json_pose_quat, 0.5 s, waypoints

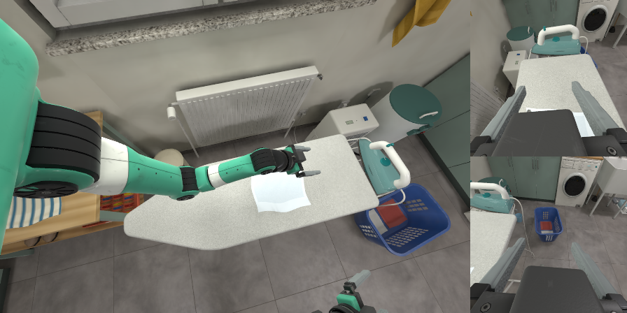R 535 -200 1111, 84 0 -54, 0 -100 0, 80. L 535 200 1084, 84 0 -54, 0 -100 0, 80. Base. Head 76 69. Camera 213 54 1685, 9 35 -93, 97 -24 0
{"right": {"position": [0.535, -0.200, 1.111], "rotation": [0.000, -0.877, 0.000, -0.481], "gripper": 0.080}, "left": {"position": [0.535, 0.200, 1.084], "rotation": [0.000, -0.878, 0.000, -0.479], "gripper": 0.080}, "base": [0.000, 0.000, 0.000], "head": [1.331, 1.200]}

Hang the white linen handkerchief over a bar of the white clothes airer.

{"left": {"rotation": [0.000, -0.878, 0.000, -0.480]}, "base": [-0.043, 0.033, 0.000]}
